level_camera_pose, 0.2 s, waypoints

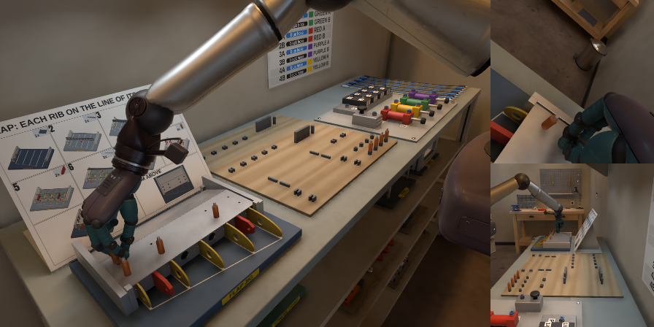R -232 366 421, 2 100 0, -67 1 -74, 0, tips 15 48 122, 24 51 125, 6 50 125, -10 43 57, -22 41 52. Base. Camera 444, -3 46 89, 100 7 0
R442591355502600500433501426000t500500500i500500500m500500500r500500500l500500500 B500500500

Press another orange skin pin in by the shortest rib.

R443591356502600500433501426000t501499500i499499499m500497499
